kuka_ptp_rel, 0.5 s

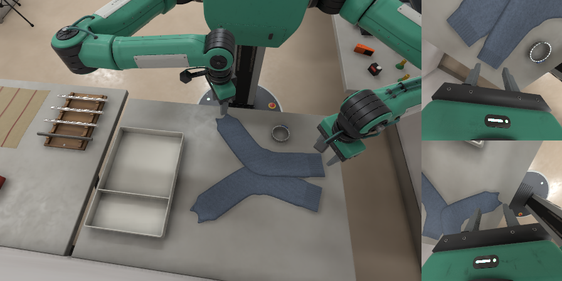R joints 90 31 -84 124 -86 95 -27, 425 -68 922, 0 0 -100, -86 -51 0, 51. L joints 78 52 -73 112 85 -99 -1, 538 253 891, 0 0 -100, -86 -51 0, 51. Torso joints 532. Base. Camera 864 -13 1514, -46 -10 -88, -15 99 -3

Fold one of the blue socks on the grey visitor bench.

R: PTP_REL {A1 -3.00, A2 -2.29, A3 -2.93, A4 0.21, A5 -4.45, A6 -1.89, A7 21.87}
R: GRIP(35.0)
L: PTP_REL {A1 -2.20, A2 1.07, A3 -1.00, A4 1.69, A5 -1.79, A6 2.14, A7 -19.04}
L: GRIP(35.1)
